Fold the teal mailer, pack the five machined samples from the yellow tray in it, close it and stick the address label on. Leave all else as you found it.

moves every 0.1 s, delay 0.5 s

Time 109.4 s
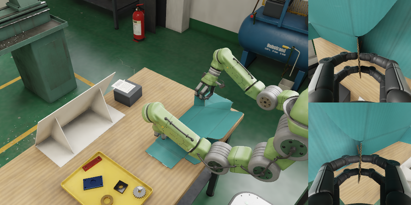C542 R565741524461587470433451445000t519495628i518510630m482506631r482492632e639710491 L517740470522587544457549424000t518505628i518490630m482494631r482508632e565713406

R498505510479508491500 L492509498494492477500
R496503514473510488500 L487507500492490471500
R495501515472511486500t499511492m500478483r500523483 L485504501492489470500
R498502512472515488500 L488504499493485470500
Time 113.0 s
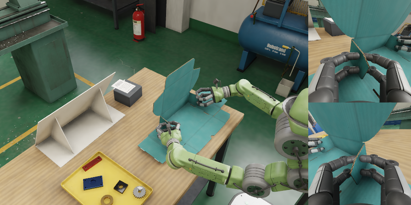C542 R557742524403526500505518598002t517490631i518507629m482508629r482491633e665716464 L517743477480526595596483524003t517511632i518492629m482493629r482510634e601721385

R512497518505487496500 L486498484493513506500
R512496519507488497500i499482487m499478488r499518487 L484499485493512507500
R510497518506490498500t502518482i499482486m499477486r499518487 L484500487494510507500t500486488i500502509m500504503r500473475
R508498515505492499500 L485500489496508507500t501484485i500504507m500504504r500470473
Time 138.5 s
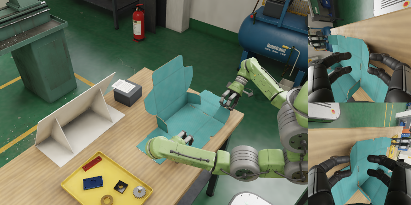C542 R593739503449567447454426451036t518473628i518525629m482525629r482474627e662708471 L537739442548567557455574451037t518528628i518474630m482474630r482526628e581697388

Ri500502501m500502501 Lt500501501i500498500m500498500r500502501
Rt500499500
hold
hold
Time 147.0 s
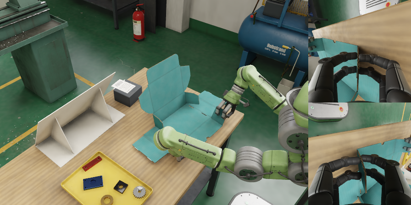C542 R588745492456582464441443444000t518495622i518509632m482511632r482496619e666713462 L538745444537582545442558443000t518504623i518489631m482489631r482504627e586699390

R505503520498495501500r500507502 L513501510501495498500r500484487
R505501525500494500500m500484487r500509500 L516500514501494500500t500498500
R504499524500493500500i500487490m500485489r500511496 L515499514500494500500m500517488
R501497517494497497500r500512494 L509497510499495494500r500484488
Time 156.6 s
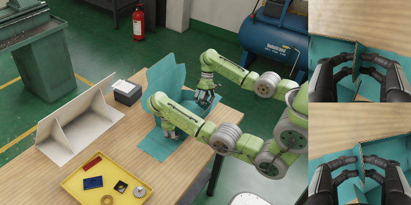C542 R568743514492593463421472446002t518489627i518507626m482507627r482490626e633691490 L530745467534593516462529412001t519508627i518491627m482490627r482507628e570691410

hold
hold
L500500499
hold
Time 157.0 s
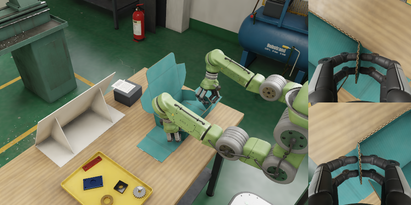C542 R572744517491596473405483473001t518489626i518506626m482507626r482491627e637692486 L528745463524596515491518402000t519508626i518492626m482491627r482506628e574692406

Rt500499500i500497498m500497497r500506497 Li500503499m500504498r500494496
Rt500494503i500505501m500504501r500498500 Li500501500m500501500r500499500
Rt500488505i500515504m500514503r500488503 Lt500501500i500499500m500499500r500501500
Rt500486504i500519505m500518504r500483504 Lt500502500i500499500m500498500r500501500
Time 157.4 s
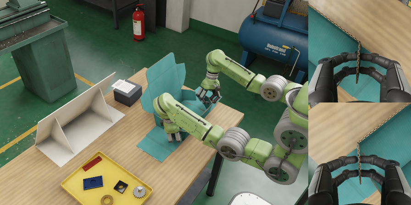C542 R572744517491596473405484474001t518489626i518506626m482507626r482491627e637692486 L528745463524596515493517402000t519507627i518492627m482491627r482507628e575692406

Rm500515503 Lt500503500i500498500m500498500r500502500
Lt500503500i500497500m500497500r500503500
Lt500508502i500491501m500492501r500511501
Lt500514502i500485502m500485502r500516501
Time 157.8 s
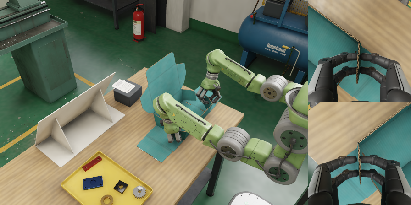C542 R572744517491596473405484474012t518483629i518511627m482511627r482488627e637692486 L528745463524596515493517402001t519508627i518491627m482490627r482507629e575692406

Lt500513503i500488503m500488503
Lr500509501
Li500497502
Lt500501501i500498501
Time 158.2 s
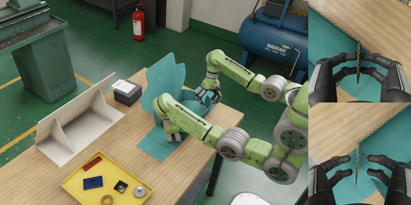C542 R572744517491596473405484474036t518473631i518525631m482525630r482474631e637692486 L528745463524596515493517402009t519512627i518487627m482487627r482512629e575692406

Lm500499500
hold
hold
hold
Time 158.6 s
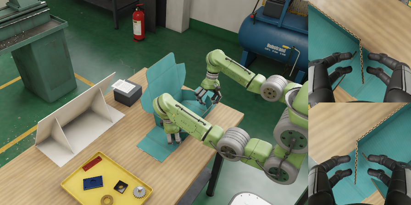C542 R572744517491596473405484474036t518473631i518526631m482526630r482474631e637692486 L528745463524596515493517402034t519525630i518475630m482475630r482526630e575692406

R507480505499507499500t500503500i500499500r500501500 L497480493499493499500t500499500
R513462510497515499500t500505499i500495499m500496499r500505499 L492461486499484498500t500496498i500506498m500505498r500495498
R518461511496524498500t500503500i500498500m500498500r500502500 L491460481498475496500t500498500i500502500m500502500r500498500
R519473508494531496500t500502499i500496499m500496499r500504499e507487501 L493473480498468493500t500497499i500505499m500504499r500496499e500486488
R518486507492534495500t500505498i500492497m500492497r500508497e513493501 L495487481497465491500t500493498i500510496m500510497r500490497e500497488
R516496507491534495500t500499500i500498500m500499500r500502500e513501500 L495496482497465490500t500501500i500502500m500502500r500498500e502504488
R516511507490534495500t500498501i500503501m500502502r500498501e513510499 L496510482497466490500t500502502i500497502m500497502r500503502e504511488
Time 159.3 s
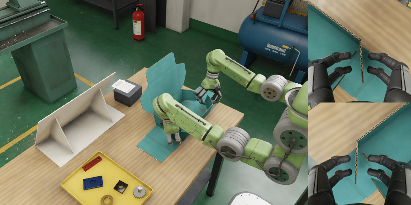C542 R573739519490596473403484480034t518475631i518525631m482526630r482474631e639688487 L527740461524596516499517401035t519525631i518474631m482474630r482526630e575688404

R515524507490532495500m500504502e507509500 L497522482498468490500t500504502e506516487
R511537505493524496500r500497501e506502500 L499535486498476492500e506520490
R506542502496514498500 L500541490499485495500
R503532500499506499500 L501531495i500499500
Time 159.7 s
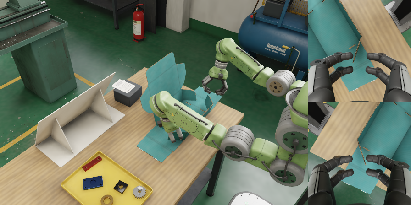C542 R580729523482594470403489524023t518480629i518519629m482519628r482481629e645684486 L523731453524594524544512411020t519519629i518482628m482482628r482518628e575685399

Re502521498 L501512498500498500500
hold
Re501512499
hold
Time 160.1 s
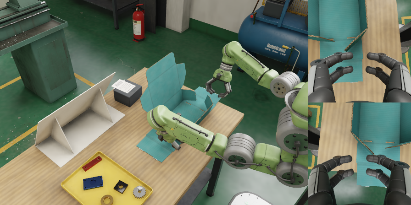C542 R584741526476591467420501560030t518477631i518523630m482523630r482478630e649687486 L522741447525592531576501435029t519523631i518478631m482477631r482523631e578692395

R501500499
R500500497 L502500501
R495501488e500506494 L511500509e500499501
R489501478 L520499518
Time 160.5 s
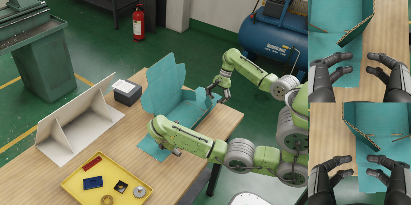C542 R584746526475591468422501562030t518477631i518523630m482523630r482477631e649691485 L522747446525592532578500438030t519523631i518477631m482477631r482523631e578694394

R486500473 L524499522
R484499473 L522499524
R481499474 L521500525
R478499475 L520501526
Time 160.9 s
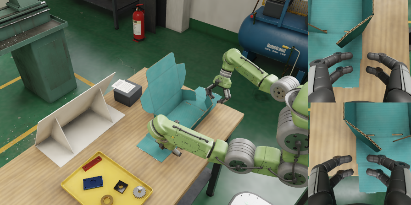C542 R584746525476591468422501562030t518477631i518523630m482523630r482477631e649693484 L522747447525592532578501438030t519523631i518477631m482477631r482523631e579694395

R477499475 L518501527
R479500476 L517500527
R487500484 L511499517
hold
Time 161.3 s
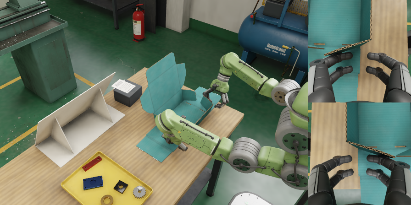C542 R578747515476592468422501562030t518477631i518523630m482523630r482477631e649694479 L531747456524592531578501438030t519523631i518477631m482477631r482523631e584694396

R500498499i500499501
Rt501501500 L501500499
hold
Ri500499500 Lt500499499i500501500
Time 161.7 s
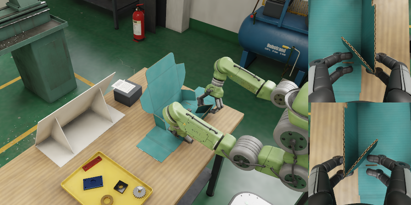C542 R569747505476592468422501562031t518476631i518523630m482523630r482477631e646694477 L538747467524592531578501438030t519523631i518477631m482477631r482523631e585695399

Rt500501499
Ri500499499
L500500499
hold
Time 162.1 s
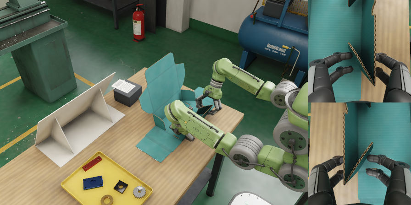C542 R569747504476592468422501562031t519476631i518523631m482523630r482477631e646694477 L538747468524592532578501438031t519524631i518476631m482477631r482523631e585695399

hold
Ri500499499 L501500500
R500500500 L500501499i500501499
R499502501 L497503496
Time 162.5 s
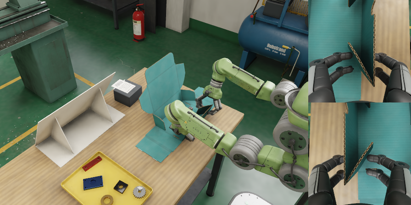C542 R569747505476591468422501562030t519477631i518523631m482523630r482477631e646694477 L538748468524592532578501438030t519523630i518477631m482477631r482523631e585695399

R498504502t499501499 L495504495t500499500
R499504503i500499500 L495504497i500501500
R504504507t499501500 L493503494
R511503515t500501500 L488503486
R518502522 L484502478t500500501
R524500527t500501500 L481500472
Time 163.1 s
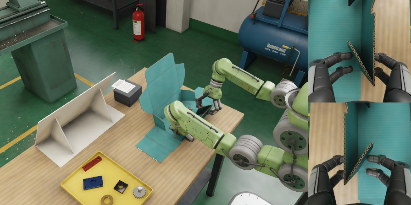C542 R568747505476591468422501562030t519477630i518523630m482523630r482477631e646694478 L537749467525592532578501438030t519523630i518477630m482477631r482523631e585695399

R525496532503492503500t500501500 L476497469502508503500
R523491539508477508500t501500500i500501500 L469494469505522509500t500500499i500499500
R518489543512466510500 L463491473507534514500t500500499
R512489543514461510500t500499500 L461490477507540517500
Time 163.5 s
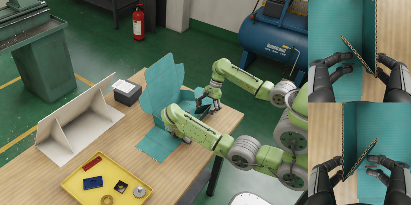C542 R570749509476591468422501562029t518477630i518523630m482523630r482477631e646694480 L533750463525592532578501438029t519523630i518477630m482477631r482523631e583695398

R508491541515459509500 L462491482506541517500
R505493538515458509500 L464492485505541517500
R503496534515458509500 L468495489504542517500
R500501528514458509500 L471499494505542516500
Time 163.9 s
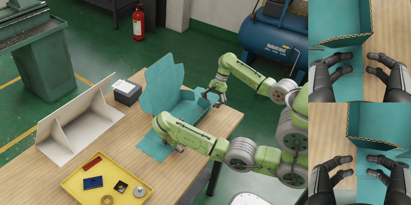C542 R580747524475592469411491545028t518478630i518522630m482523630r482477631e647694486 L522749451524592532564510424029t519523631i518477630m482477631r482523631e576695396

R497507523513458509500 L476506499506542514500
R494512519511458509500 L480513503506542513500
R494512512508467507500 L487513504505533510500
R497507505505483504500 L494507503503517506500
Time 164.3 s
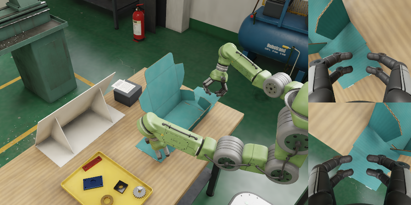C542 R583744540479594474404475486030t518477630i518523630m482523630r482477631e642693497 L507745445519594527507526404030t519523630i518477630m482477631r482523631e565694398

L500501501501505502500
hold
hold
hold
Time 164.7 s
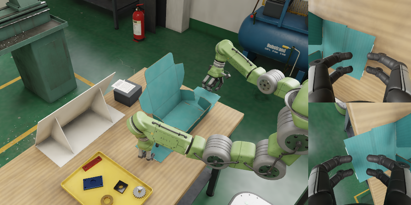C542 R582747549481596477429471436030t518477630i518523630m482523630r482477631e639695502 L499748444517595525454530416030t519523630i518477630m482477631r482523631e559696400

hold
R499500499 L500499501
hold
hold
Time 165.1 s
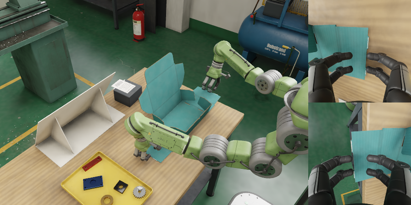C542 R582749550481596478440471425030t518477630i518523630m482523630r482477631e638696503 L498750445517596524440529425030t519523630i518477630m482477631r482523631e558697401

hold
R499504500t500494500i500506500m500506500r500494500 L500503500t500506500i500495500m500494500r500505500
R497510500500499500500t500493500i500507500m500507500r500493500 L500507501t500507500i500493500m500493500r500507500
R497511500 L501508502
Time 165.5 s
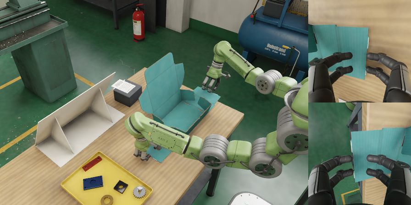C542 R581749550481596479440471425030t518477630i518523630m482523630r482477631e638696503 L498750445517596524440529425030t519523630i518477630m482477631r482523631e558697401

R499509498 L503506502
R499503495 L505502502
R498501493 L506501503i500501500m500501500r500499500
R496499493 L507501505i500500501m500500499r500501500
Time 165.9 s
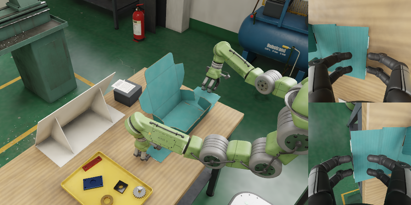C542 R580751550481596478440471425039t518472630i518527630m482527631r482473631e637696503 L497751445517596524441529425038t519527630i518473631m482473631r482527631e557697401

R495499493499500501500 L506500506501499499500i500500501m500499500r500501500
R497496496495500504500 L504497504505499496500i500499500m500499500
R498492498491500507500 L502493502510500493500t500500501i500502499m500501500r500498500
R499489499488500510500t500503500i500496499m500496499r500505499 L501491501513500490500t500496500i500506498m500506499r500493498
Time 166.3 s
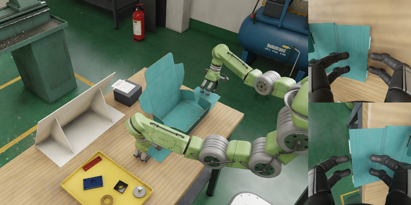C542 R579753549481596478441471425044t518470630i518530630m482530631r482470631e637697502 L498752447516596524440529425044t519530630i518470631m482470631r482530631e558698402

R500488499487500511500t500507499i500490497m500490497r500511497 L501489500514500489500t500492498i500510496m500510497r500487496
R500488498487500511500t500509498i500488495m500488495r500514495 L501489500514500490500t500489497i500512496m500512496r500484494
R500489498487500510500t500505500i500496499m500495499r500509498 L502489501514500490500t500493499i500504499m500504499r500489497
R499490497487500510500t500501501i500503501m500502501r500503500 L503490503513500490500t500499500i500497501m500497501r500495499
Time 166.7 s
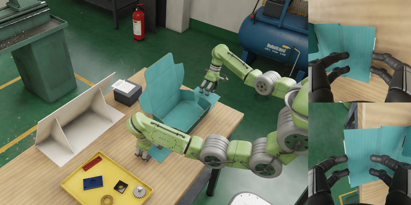C542 R578752548477593473442464427046t518468631i518530630m482530631r482467631e637696503 L499751448520593529442536427047t519534631i518470631m482470630r482533631e557697401

R499490496486500510500 L503491504513500490500t500501502i500495502r500498501
R498486495484500512500 L505488504516500488500t500502502i500496501m500495501r500499501
R499482495484500513500t500504499i500498501m500499501r500505500 L505485503517500487500t500499500i500496501m500496501
R500486497t500499500i500506502m500507502r500497501 L504489501t500501500i500493502m500494502r500504501
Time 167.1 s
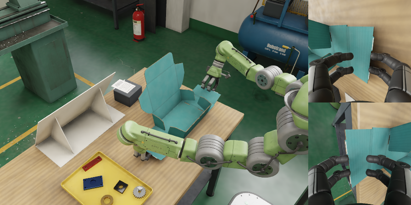C542 R579746548465583458448445434032t518472629i518520627m482520627r482472628e639692510 L499746447532583545448556435030t519528629i518481627m482481627r482527629e552693397

R499495495498500502500 L504496502502500499500
R494499491504500496500r500495501 L508499506495500504500
R490499486508500493500r500497501 L511498511492500507500
R488496483511500491500r500499500 L513495515489500509500
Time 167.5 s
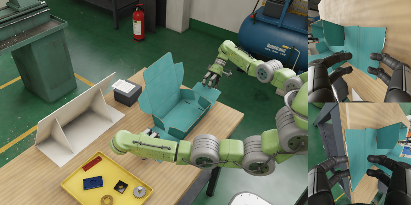C542 R577741547453566442458425448036t518472631i518524629m482523629r482473630e641687516 L500740449544566561459575448037t519529630i518476629m482475629r482526629e546688395

R488494482513500491500r500501500 L514494516488500509500
R489492483513500491500 L514493515488500509500
R490493485511500491500 L512493513489500509500
R494495491507500494500 L507495508493500506500
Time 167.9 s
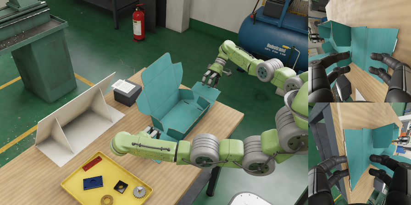C542 R575740544455569444456428446044t518470631i518530630m482530631r482469631e640688513 L502739452542569558457572446043t519530630i518470631m482471631r482530630e549690396

hold
hold
L501499499
R501499499
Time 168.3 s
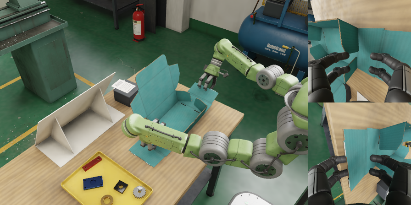C542 R570738537465583458448445435044t518470631i518530630m482530631r482469631e637690503 L507738458532583546449556435044t519530631i518470631m482470631r482530630e558691401

hold
hold
L502500499
R502499499 L502500498
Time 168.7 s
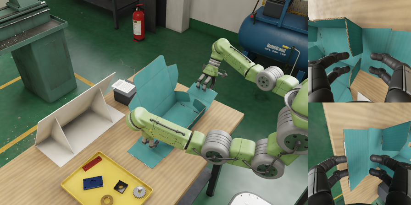C542 R570738537466585460447448434044t518470631i518530630m482530631r482470631e637690502 L508737459530585544448553434044t519530631i518470631m482470631r482530630e559691402

hold
L501499499
hold
hold
